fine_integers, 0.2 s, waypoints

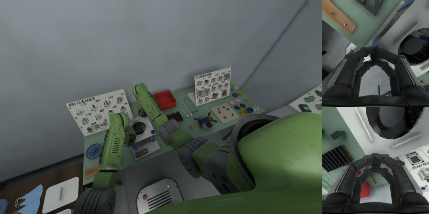R 605 -84 175, 0 -1 -100, 36 93 -1, 0, tips 19 -3 145, 18 4 146, -18 4 146, -18 -3 145. L 433 64 175, 0 0 -100, 68 -73 0, 0, tips 19 3 146, 18 -6 146, -18 -3 145, -18 6 146. Base. Head -21 52. Camera 105 -26 888, 58 -22 -79, -35 -94 0
60542,-8439,17502,-5701,-30892,83,0,1921,-310,14541,1842,377,14590,-1842,444,14581,-1842,-291,14535,43323,6367,17494,-29223,-11512,32,0,1889,291,14574,1842,-634,14637,-1842,-296,14539,-1842,614,14606,0,0,0,-3596,9013

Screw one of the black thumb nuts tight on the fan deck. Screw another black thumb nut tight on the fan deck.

60571,-8376,17517,-12627,-28758,-46,0,1815,2105,13035,1842,-3144,12082,-1842,-3017,12024,-1842,3000,12075,43347,6406,17535,-31136,-4515,-57,0,1867,-2229,12951,1842,3067,12056,-1842,3126,12114,-1842,-2959,12134,-3,2,2,-3586,9013
